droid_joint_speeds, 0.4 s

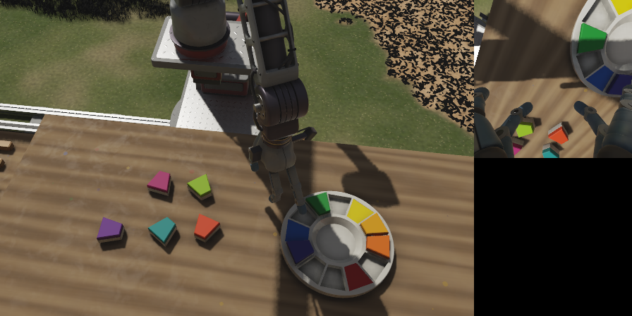R joints -27 32 109 0 39 -4, 743 242 929, 0 0 -100, 85 52 0, 126, tips 18 -98 131, 18 104 128, -18 43 147, -18 -43 147. Torso joints 430. Camera 1249 227 1716, -57 -7 -82, -12 99 0

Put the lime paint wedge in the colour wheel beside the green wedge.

[0.35, -0.10, 0.31, 0.02, -0.21, -0.51, 0.00, 0.000, 0.000, 0.000, 0.000, 0.000, 0.000, 0.000, 0.000, 0.000, 0.000, 0.000, 0.000, 0.000]
